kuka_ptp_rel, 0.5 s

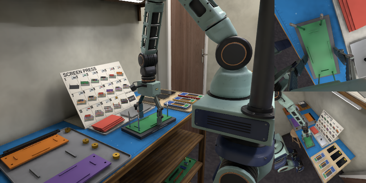R joints -17 32 -17 133 30 18 72, 372 8 39, 0 0 -100, 99 -14 0, 105. Torso joints 430. Base. Camera -136 732 430, 60 -75 -28, -79 -61 -5

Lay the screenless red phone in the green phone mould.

PTP_REL {A1 -6.09, A2 -13.81, A3 -8.91, A4 -0.24, A5 -14.17, A6 13.09, A7 -2.02}
GRIP(85.2)
